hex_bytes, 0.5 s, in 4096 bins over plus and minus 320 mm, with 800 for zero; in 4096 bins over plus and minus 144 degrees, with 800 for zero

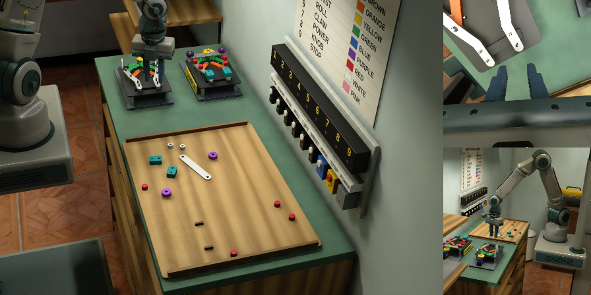R -159 930 1553, 0 100 1, 99 1 -13, 28. Base. Camera 1038, 2 60 80, 100 -3 0

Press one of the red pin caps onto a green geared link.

49787F8177FE802841B87800800800
